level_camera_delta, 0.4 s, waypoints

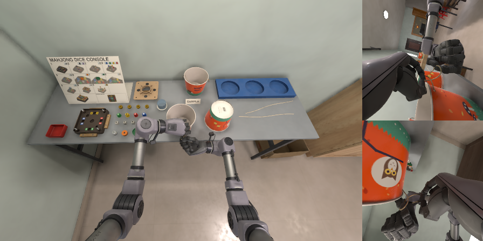R 5 659 246, -68 -69 23, -73 64 -24, 0, tips 14 42 109, 21 50 110, 5 45 64, -12 42 57, -28 40 52. L 27 649 300, 49 72 48, -87 35 36, 0, tips 15 -41 108, 21 -49 109, 5 -44 66, -12 -41 59, -27 -39 53. Base. Head 0 62. Camera 1596, 0 88 47, 100 0 0

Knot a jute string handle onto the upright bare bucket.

R496497502509481492500t502505497i499495497m500500500r500500500l500500500 L500500500500501500500t501496498i500504498m500500500r500500500l500500500 B500500500
